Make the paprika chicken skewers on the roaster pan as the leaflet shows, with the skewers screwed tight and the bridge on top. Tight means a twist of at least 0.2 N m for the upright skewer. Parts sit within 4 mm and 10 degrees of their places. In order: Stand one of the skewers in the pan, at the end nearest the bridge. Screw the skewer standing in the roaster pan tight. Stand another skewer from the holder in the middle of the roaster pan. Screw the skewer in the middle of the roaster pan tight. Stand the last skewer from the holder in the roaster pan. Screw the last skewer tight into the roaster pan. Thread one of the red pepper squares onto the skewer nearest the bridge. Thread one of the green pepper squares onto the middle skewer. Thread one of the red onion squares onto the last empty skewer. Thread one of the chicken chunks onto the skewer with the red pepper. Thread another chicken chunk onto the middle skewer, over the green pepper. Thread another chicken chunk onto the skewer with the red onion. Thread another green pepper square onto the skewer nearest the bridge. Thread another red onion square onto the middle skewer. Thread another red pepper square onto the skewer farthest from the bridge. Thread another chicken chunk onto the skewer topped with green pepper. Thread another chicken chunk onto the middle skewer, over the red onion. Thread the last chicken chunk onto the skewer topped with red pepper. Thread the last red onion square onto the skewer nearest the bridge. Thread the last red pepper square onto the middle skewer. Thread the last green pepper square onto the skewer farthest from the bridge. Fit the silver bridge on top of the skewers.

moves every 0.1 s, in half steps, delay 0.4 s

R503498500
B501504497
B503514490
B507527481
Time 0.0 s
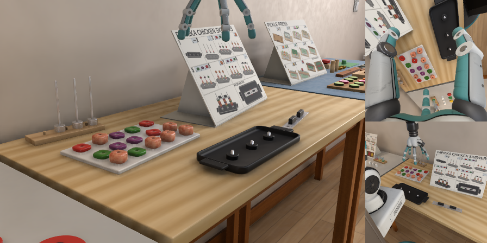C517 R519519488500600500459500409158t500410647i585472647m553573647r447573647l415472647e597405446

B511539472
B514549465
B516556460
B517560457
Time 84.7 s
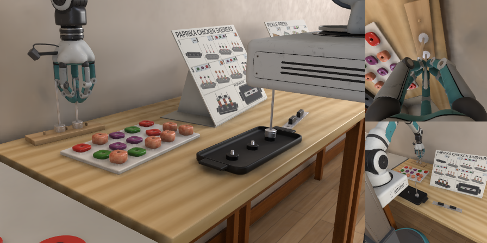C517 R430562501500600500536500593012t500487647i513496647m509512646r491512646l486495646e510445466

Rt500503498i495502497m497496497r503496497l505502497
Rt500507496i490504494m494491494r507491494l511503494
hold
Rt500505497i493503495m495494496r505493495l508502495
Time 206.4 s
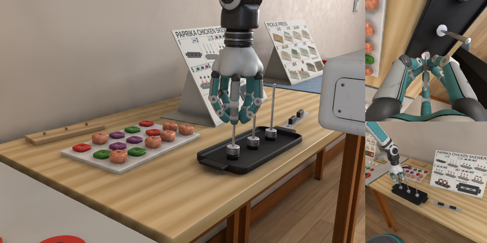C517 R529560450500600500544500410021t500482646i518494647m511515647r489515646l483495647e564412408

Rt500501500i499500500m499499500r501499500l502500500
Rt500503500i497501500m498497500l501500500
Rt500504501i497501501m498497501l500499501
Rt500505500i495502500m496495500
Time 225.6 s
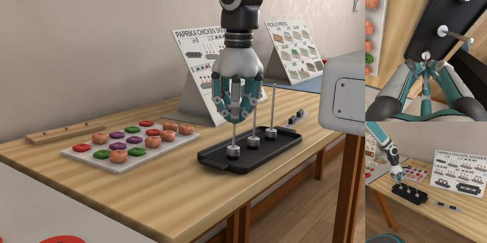C517 R529561450500600500543500410000t500492645i506498644m504506645r495507646l492497645e564412408

R504498501500608500500
R504498501500608500500
R504498501500608500500
R504498501500608500500r516473474l529508475
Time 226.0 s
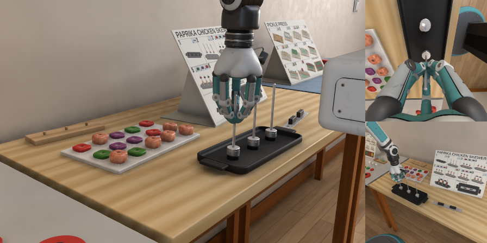C517 R529561450499600500479500402000t500493644i507498644m504506645r496507646l492498645e564412408

R503498503499608502500
R503498503499606502500
R503498503500606500500i476509480m481478476
R503498503500608500500
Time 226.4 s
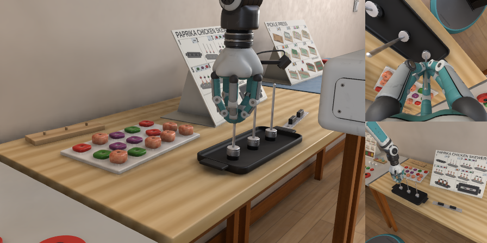C517 R529561450500600500416500446000t500493644i507498644m504506645r496507646l492498645e564412408

R503498503499608502500
R506498502499608502500
R506498502500608500500i476510480m480478476r515472474
R506498502500608500500
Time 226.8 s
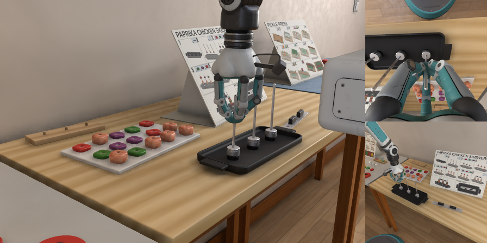C517 R529561450500600500402500522000t500492644i507497644m504506645r496507645l492498645e564412408

R506498502499608502500
R506498502499608502500
R506498502498608499500
R506498502498606499500
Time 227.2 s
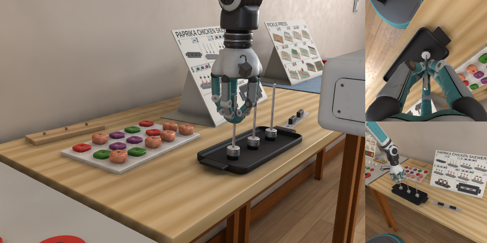C517 R529561450500600501448500585000t500492644i507498644m504506645r496507645l492498645e564412408

R504498501500590500500i476512479m478480476r513472474l529506475
R504498501502552501500t500520485i476513479m477481476l529504476
Rr510471475l529503476
hold
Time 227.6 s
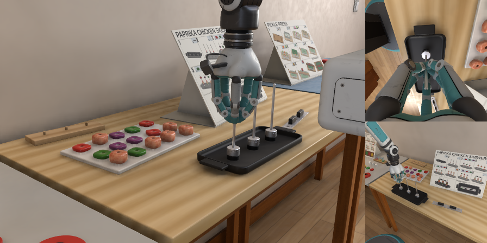C517 R529561450500600500524500597000t500492645i507496645m506505645r497507645l492499644e564412409

Ri477514479m476482476l530501476
Rt500513492i485508489m484488487r506481487l519502487
Rt500502498i497502498m497498498r501496498l504500498
R504496501t500499500i501500500m500501500r500501500l499500500
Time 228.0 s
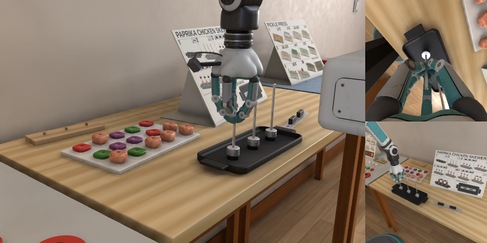C517 R529561450500600500554500584000t500492645i507496645m507504645r499507645l493500644e564412408

Rm500501500
Rt500500499r499500499l500500499
Rt500500499i501501499m500501499r499500499l500500499
Rt500497499i504500499m502504499r497503499l497499499
Rt500491500i509499500m505510500r491508500l491496500
Rt500485501i514498501m506513501r489510502l486493501
Rt500485501i514497502m506513502r489511502l486493502
Rt500488501i513497502m506512502r491510502l487494502
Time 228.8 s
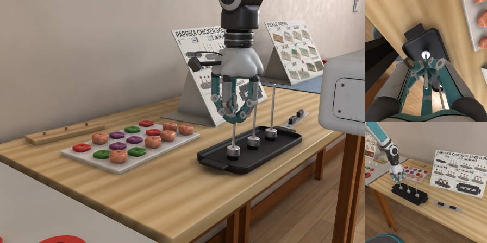C517 R529560450500600501554499584004t500489645i509494645m508505645r498509645l490500645e564412408

Rt500494501r494507501
hold
hold
Rr499501500
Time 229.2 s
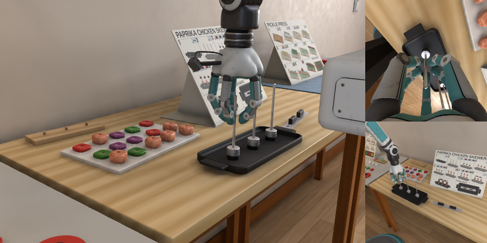C517 R529560450500600501554499584029t500475646i521493646m513517645r488518646l479494645e564412408

hold
R503498499499484502500
R503500499500442500500
R502500501500408500500
R502500501500396500500
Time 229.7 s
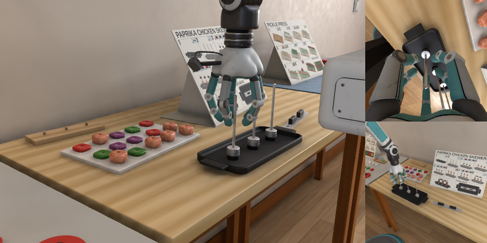C517 R529560450500600501554499584045t500469647i529491647m518524647r483525647l471491646e564412408

R503498499500394500500
R503498499500392500500
R503498499500392500500
R502500501500392500500
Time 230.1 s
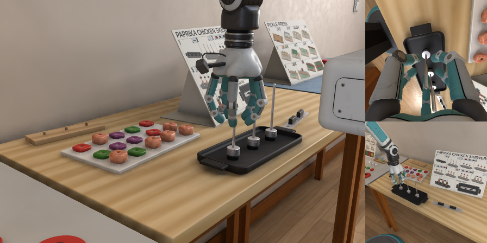C517 R529561450500600500519500598045t500469647i529491647m518525647r482525647l471491646e564412409

R502500501503394499500
R502498501503394499500
R503498499501396498500
R501506496504428489500
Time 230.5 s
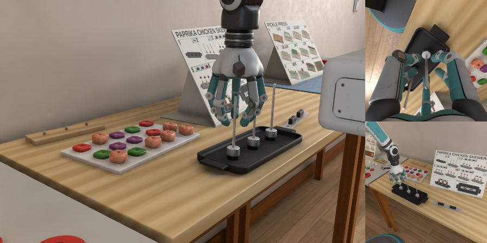C517 R529561450500600500443500582045t500469647i529491647m518525647r482525647l471491646e564412409

R500516496513470477500
R495522496519494471500
R495526496520500469500
R497526497520500469500
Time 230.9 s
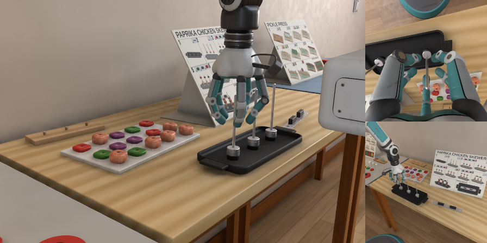C517 R529561450500600501402500517045t500469647i529491647m518525647r482525647l471491646e564412409

R499522497522500470500
R499522497521500472500
R499526497518500475500
R498528499512502485500
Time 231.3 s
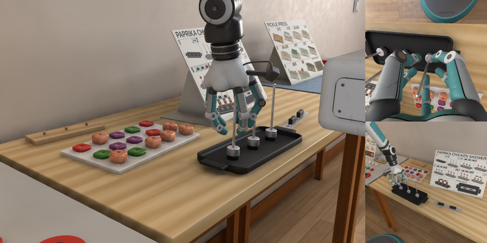C517 R529565450519597512402519505045t500469647i529491647m518525647r482525647l471491646e555416409

R503528499
R504524500499500502500
R504522500496498505500t500501500i499500500m500499500r500499500
R504520501495500507500t500503499i496501499m498497499r502497499l503501499
